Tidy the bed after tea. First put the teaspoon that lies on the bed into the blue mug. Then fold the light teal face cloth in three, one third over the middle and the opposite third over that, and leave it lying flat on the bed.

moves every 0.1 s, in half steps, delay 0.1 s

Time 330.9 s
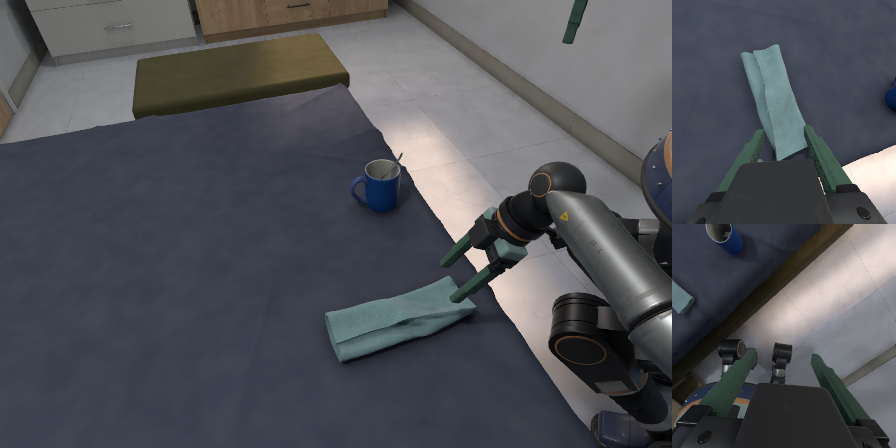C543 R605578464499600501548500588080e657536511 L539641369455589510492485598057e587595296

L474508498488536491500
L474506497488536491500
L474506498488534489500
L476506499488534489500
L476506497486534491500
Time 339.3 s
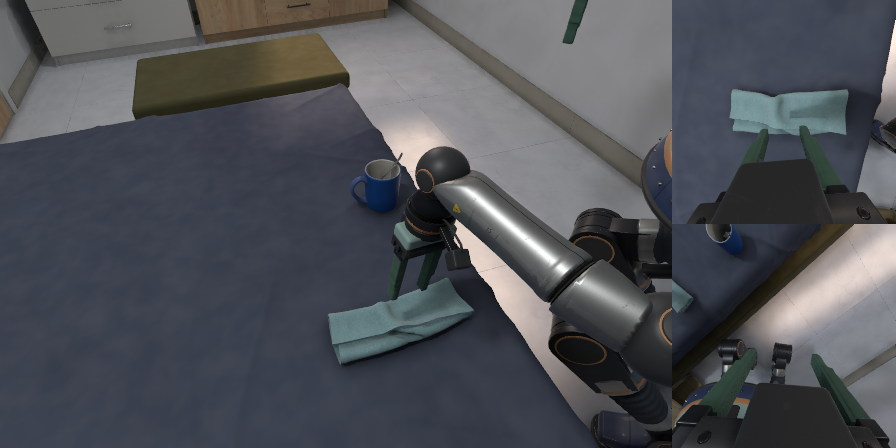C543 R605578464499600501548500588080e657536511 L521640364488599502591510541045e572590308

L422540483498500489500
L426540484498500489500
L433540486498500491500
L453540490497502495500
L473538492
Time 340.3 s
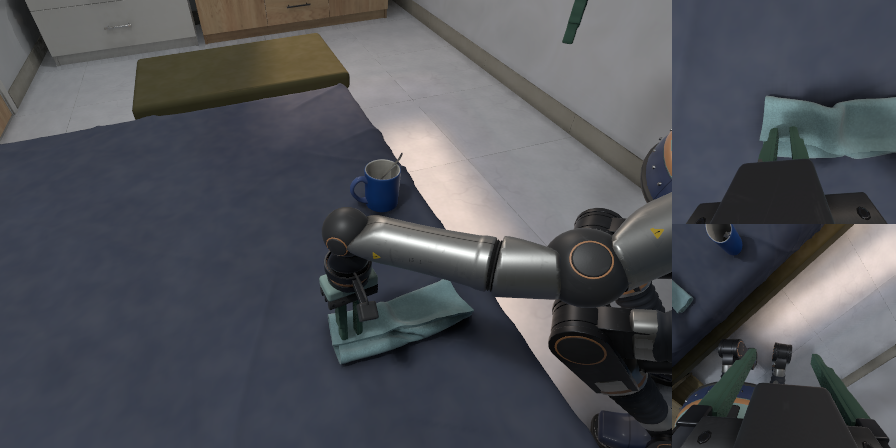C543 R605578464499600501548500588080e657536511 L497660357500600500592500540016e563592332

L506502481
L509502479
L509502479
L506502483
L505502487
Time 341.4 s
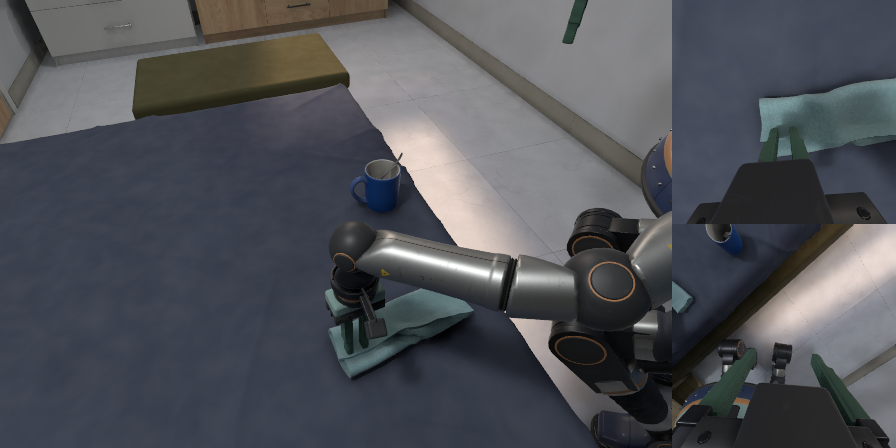C543 R605578464500600501548500588080e657536511 L499660351500600500591500540016e565593325

L507498485
L508498481
L508498483
L507488485
L508474490
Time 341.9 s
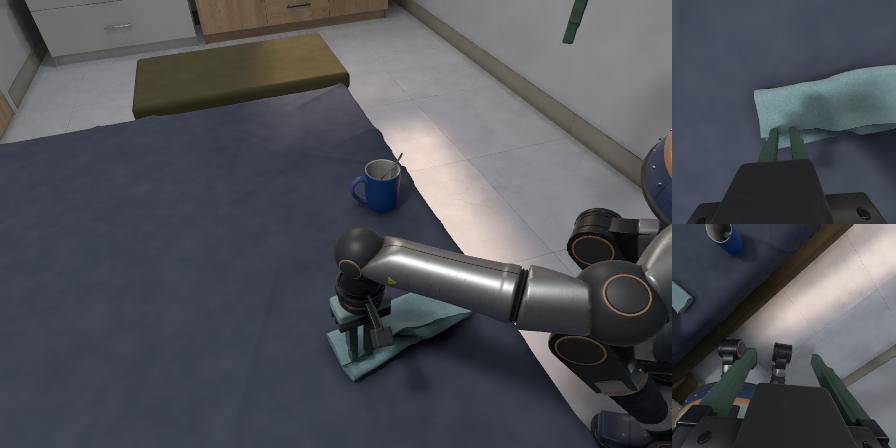C543 R605578464500600501548500588080e657536511 L501659347500600500592500540016e567593321

L511460494e504482472
L517450497
L532442503501498506500
L552438507502498511500
L563438509501500513500
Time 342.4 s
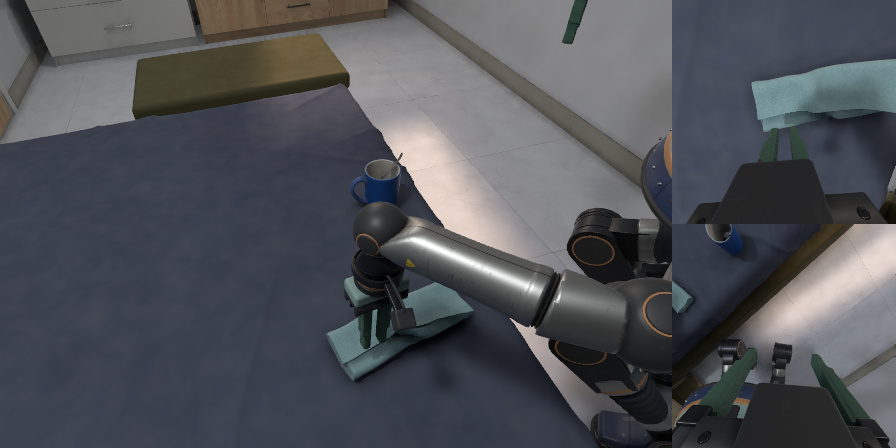C543 R605578464500600501548500588080e657536511 L507646346496600500591504541016e569589311

L568438508501500513500
L570438509503500513500
L567438510503500513500
L555450510502500511500
L540466506501500506500
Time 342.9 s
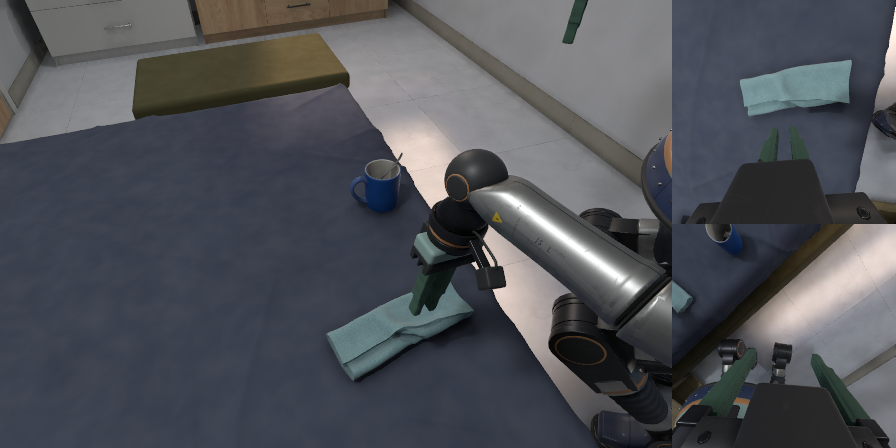C543 R605578464500600501548500588080e657536511 L525629349482598501590516541016e579579294

L522482503
hold
hold
hold
L505488497500500500540
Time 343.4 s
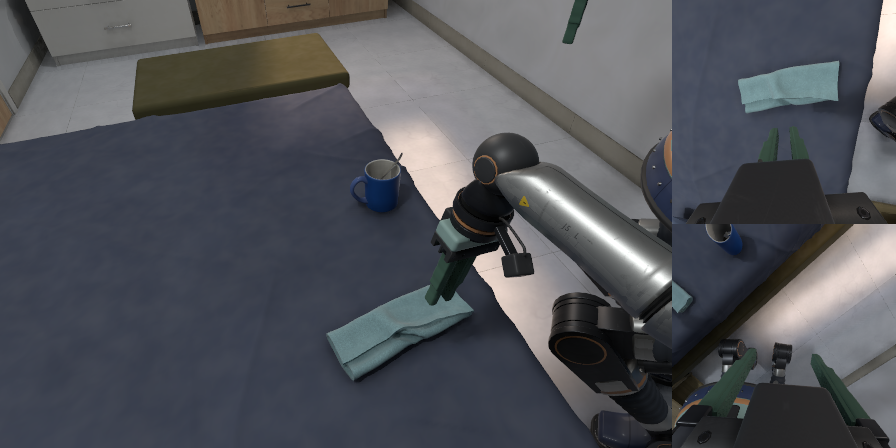C543 R605578464500600501548500588080e657536511 L529626350481598501590517541016e581576291

L511476494500500500540
L519460490500500500540
L523452487500500500540
L526448485500500500540
L526448485500500500537
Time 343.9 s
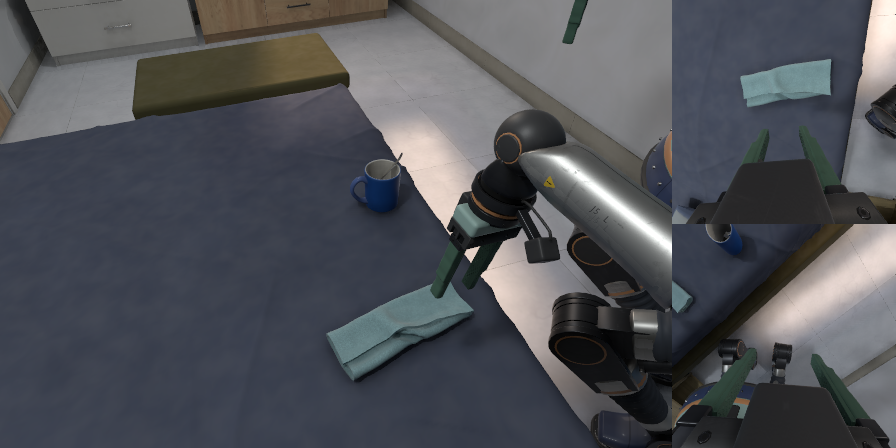C543 R605578464500600501548500588080e657536511 L534617347480598501590518541048e583571288

L521458488
L514470491
L507484495
hold
hold
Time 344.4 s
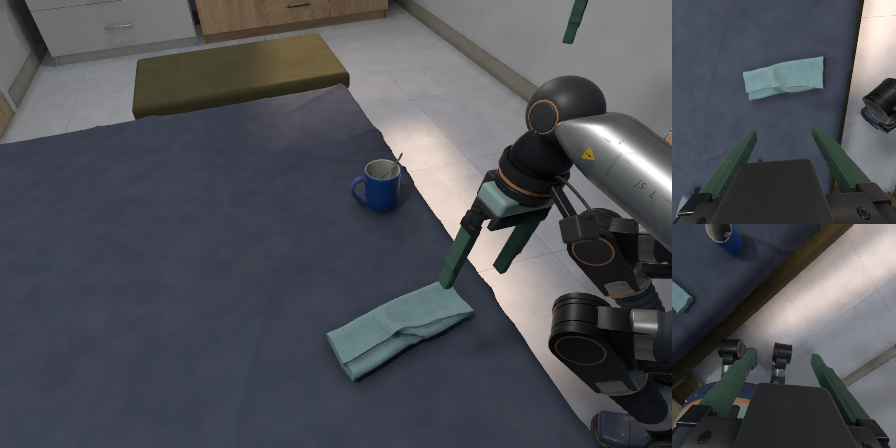C543 R605578464499600501548500588080e657536511 L538609345480598501590518541080e586564285

hold
hold
hold
hold
hold
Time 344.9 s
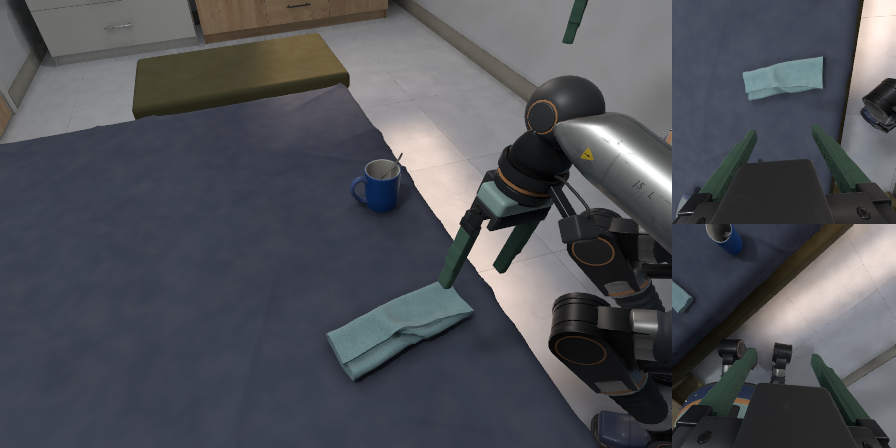C543 R605578464499600501548500588080e657536511 L538609345480598501590518541080e586564285

hold
hold
hold
hold
hold
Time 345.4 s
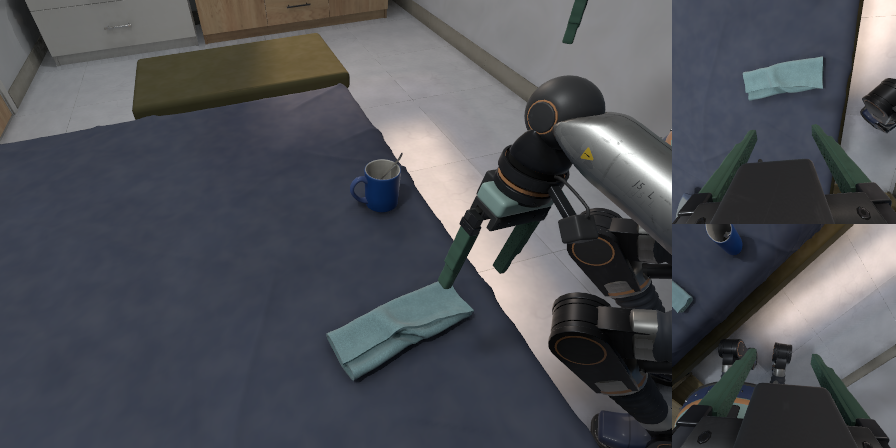C543 R605578464499600501548500588080e657536511 L538609345480598501590518541080e586564285

done
